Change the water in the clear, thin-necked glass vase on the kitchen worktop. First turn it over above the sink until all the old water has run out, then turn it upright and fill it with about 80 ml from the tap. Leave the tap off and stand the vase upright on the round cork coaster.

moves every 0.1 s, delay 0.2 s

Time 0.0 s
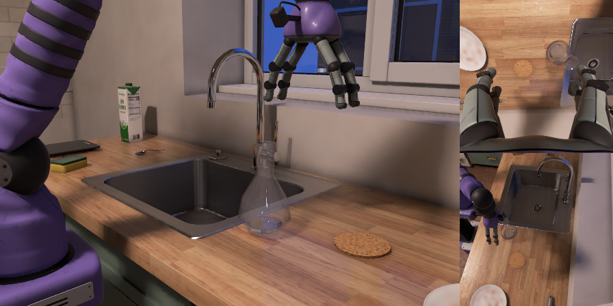C513 R537519421500600500433500574126t518426647i518574647m482574647r482426647e454460414

hold
R499501501499502500500
R497503503498504500500
R493506508495509499500
R489511512492515498500
R486515516490519498500
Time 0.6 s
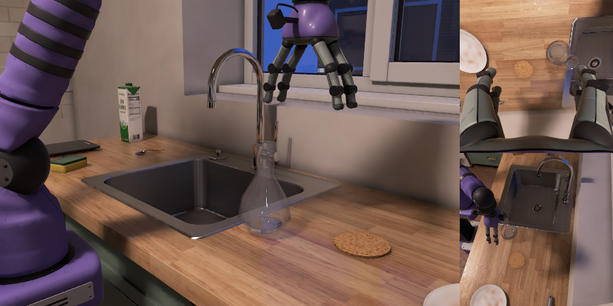C513 R536520423500600496439503579126t518426647i518574647m482574647r482426647e453460415

R485516517489521497500
R484517517489522495500
R482518517489522493500
R481519517489521490500
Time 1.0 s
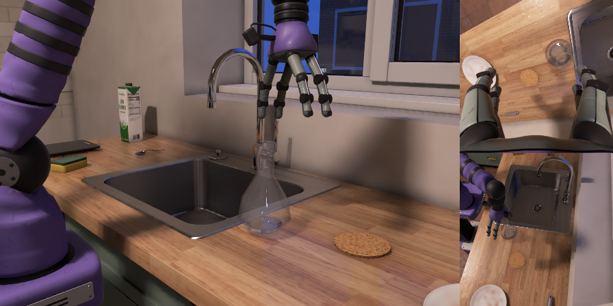C513 R529527430501598480467520592126t518426647i518574647m482574647r482426647e448458420

R482519518490520488500
R481518518492520486500
R480518517493519484500
R480518517494517483500
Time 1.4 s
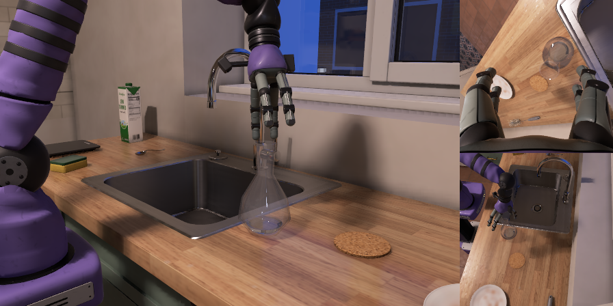C513 R521536437509592463502537593126t518426647i518574647m482574647r482426647e443457425

R481518518496516481500
R481517518498515480500
R479516519500514479500
R479516518503513478500
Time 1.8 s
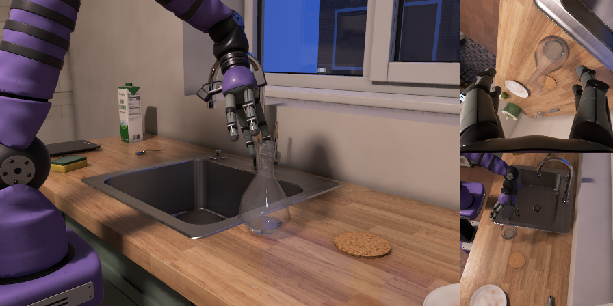C513 R513544445524585452535538585126t518426647i518574647m482574647r482426647e438456429

R479517516505511477500
R479516515507509478500
R480515515508508480500
R484511512507506485500
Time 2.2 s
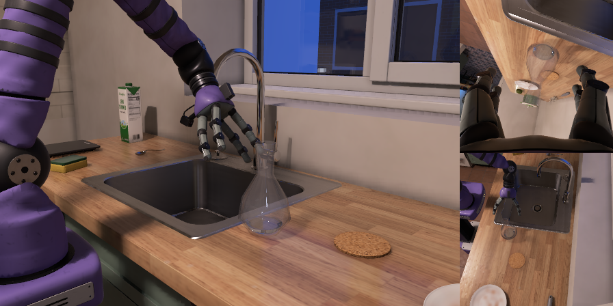C513 R504551453544576452559516579126t518426647i518574647m482574647r482426647e432456432

R490507508505503491500
R496503504502502495500
R499501501501501498500
R500500500
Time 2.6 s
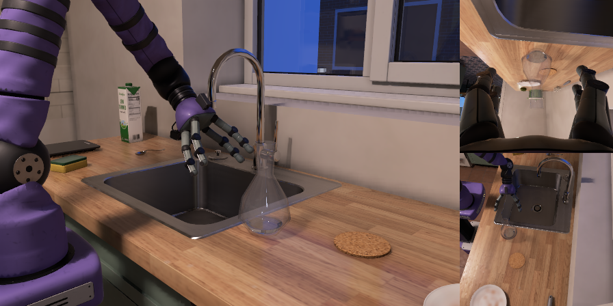C513 R500554457553571454565500576126t518426647i518574647m482574647r482426647e431456434

hold
hold
R502502498
R504505495
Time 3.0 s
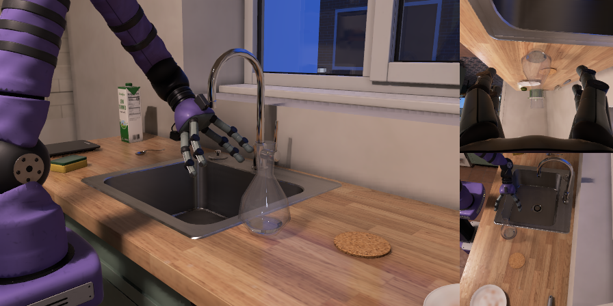C513 R500554457554571454565500576126t518426647i518574647m482574647r482426647e431456433

R511511491
R520518486
R526523481
R529526477
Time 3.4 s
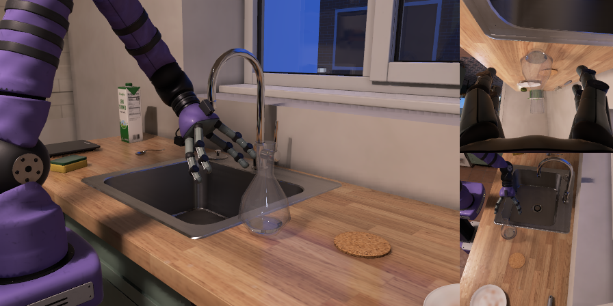C513 R505559453553571454565500576126t518426647i518574647m482574647r482426647e434457435

R525525479
R518521485
R513516489t500501501i500498501m500498501r500502501
R511513490t500510503i500485504m500485504r500515504
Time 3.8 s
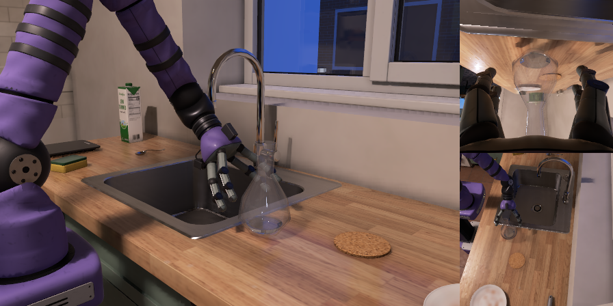C513 R516570444553571454566500575126t518426647i518574647m482574647r482426647e443461440

R509511491500500500500t500503500i500498500m500498500r500502500
R507509493t500503500i500495501m500495501r500505501
R504505496t500514502i500479503m500479503r500521503
Rt500500499i500501500m500501500r500499500
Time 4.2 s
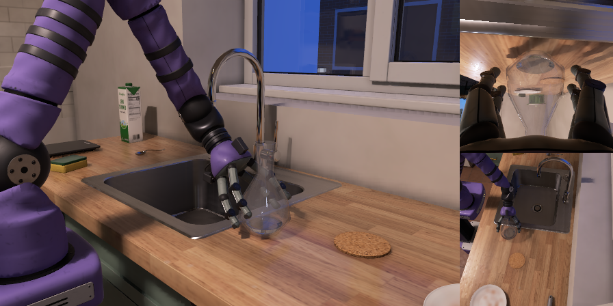C513 R520576440553571454566500576120t518431648i518567648m482567648r482433648e447463442

R500500499t500510501i500485501m500485501r500515501
Rt500495497i500511495m500511495r500489495
Rt500500498i500507496m500507496r500493496
Rt500501498i500506497m500506497r500494497
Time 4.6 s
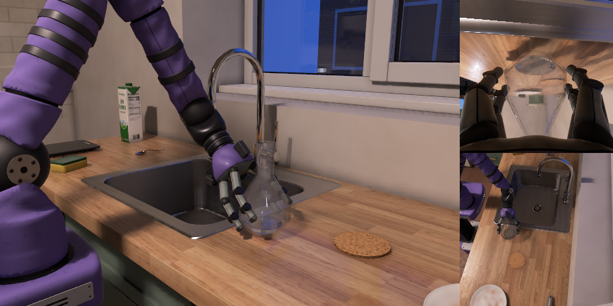C513 R520576440553571454565500576099t518440649i518555650m482555650r482445650e447463442

Rt500507500i500499499m500499499r500501499
Rt500507500i500497500m500497500r500503500
Rt500505500i500496500m500496500r500504500
Rt500497500
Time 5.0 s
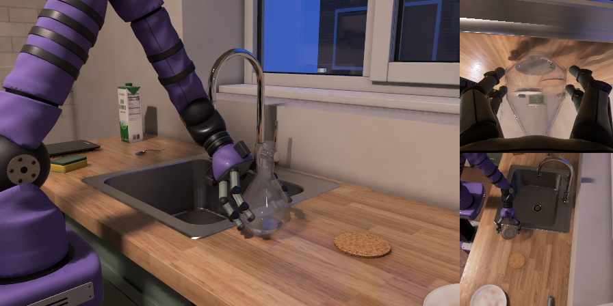C513 R520576439553571454565500576102t518443647i518561647m482561647r482439647e447463442

Rt500495500i500496500m500496500r500504500
Ri500496500m500496500r500504500
hold
Ri500496500m500496500r500504500
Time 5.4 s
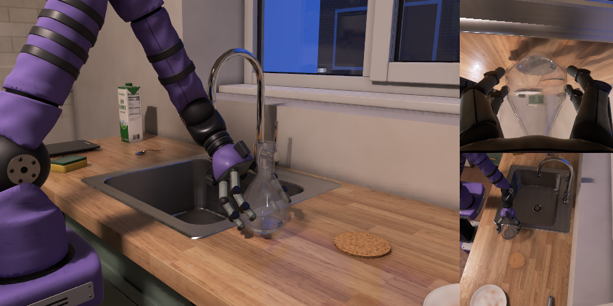C513 R520576440553571454565500576101t518440647i518557647m482557647r482443647e447463442

Ri500496500m500496500r500504500
Ri500501500m500496500r500504500
Rm500496500r500504500
Rm500496500r500499500
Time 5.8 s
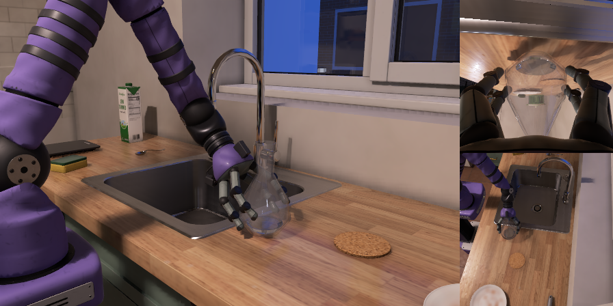C513 R520576440553571454565500576100t518439647i518555647m482553647r482447647e447463442

Rt500511500i500488500m500489500r500511500
Rt500523500i500471499m500473498r500528498
Rt500533497i500455493m500457492r500544492
Rt500533497i500453491m500453490r500548490
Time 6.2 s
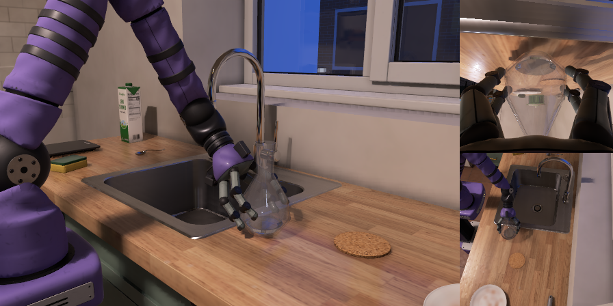C513 R520576440553571454565500576091t519445647i518552647m482550647r482448647e448463442

hold
R500498500m500453489
R500496500t499531497
R500493500
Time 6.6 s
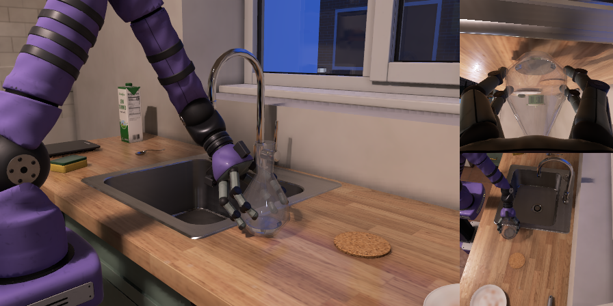C513 R520576440553571454565500576089t519447647i518552647m482550647r482450647e447463442

R499488500
R499483500
R500481499
R501482499
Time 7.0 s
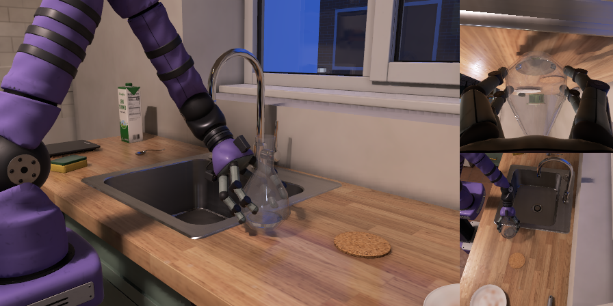C513 R520571440553571454566500576089t519447647i518552647m482550647r482450647e445461439

R500487500
R499492501
hold
hold
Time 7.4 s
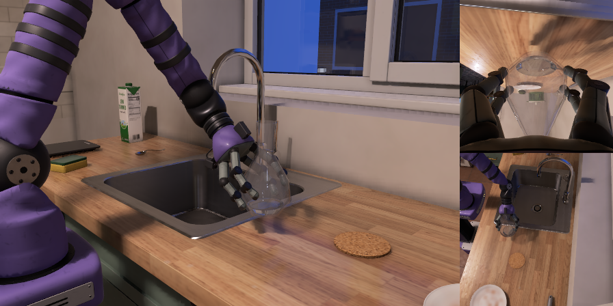C513 R520566440553571454565500576089t519447647i518552647m482550647r482450647e442459436

R499499501499500500500
R497497503497497500500
R493496507494494501500
R485496515488489503500
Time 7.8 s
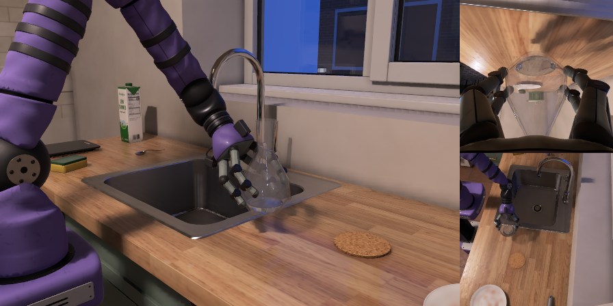C513 R520565440554570453564502577089t519447647i518552647m482550647r482450647e442459436

R478497522483485504500
R473495526480482504500
R472494527478480504500
R472495527478479505500
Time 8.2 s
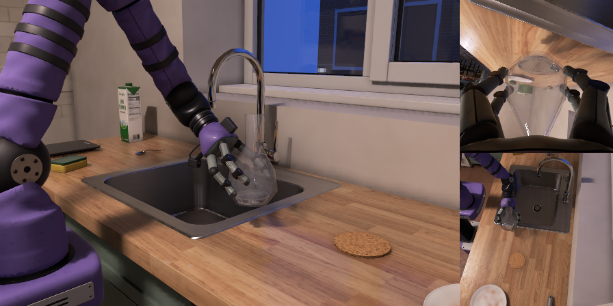C513 R511563449561562450545524586089t519447647i518552647m482550647r482450647e439460441

R472497524478480505500
R477498517477481505500
R486499512476482505500
R495500501474485505500
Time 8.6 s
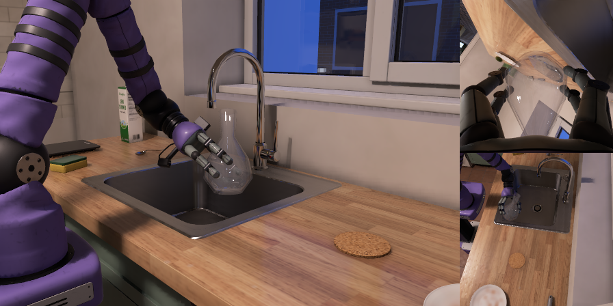C513 R500562459572550452515557581089t519447647i518552647m482550647r482450647e435461447

R502500490473487505500
R506499485472488505500m501453490
R506496484472490505500
R506494487472491505500
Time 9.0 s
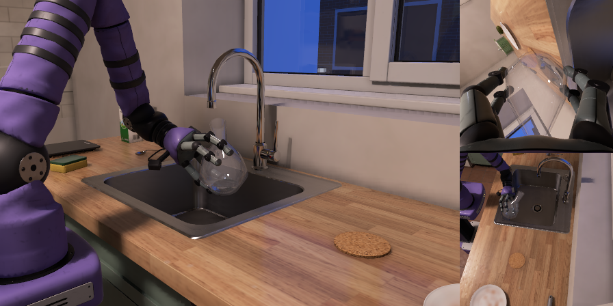C513 R501561457579536450494586551089t519447647i518552647m482550647r482450647e437465453

R506492490471492506500
R506490494471494506500
R506489498471495505500
R506488501471496505500
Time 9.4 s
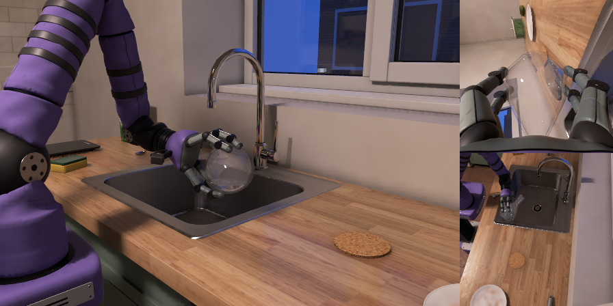C513 R503557452583521448480598508089t519447647i518552647m482550647r482450647e439467457

R505488504470496506500t500535495i500450488m500450487r500550487
R503489508470498506500
R503489512470499506500
R503489516470500506500
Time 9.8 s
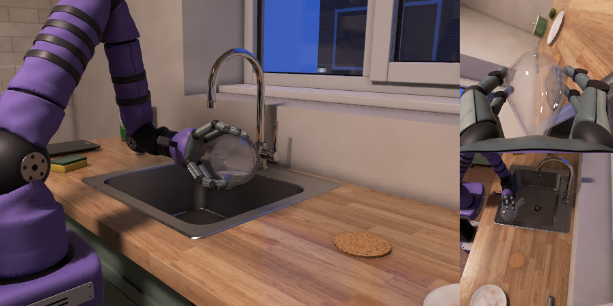C513 R506552454584504446472588462088t519448646i518552647m482550647r482450647e440471463

R503488517470501506500t499536495i500449488m500449487
R502487520470502506500
R501486522471504506500e503512512
R501487523471505506500e498513515
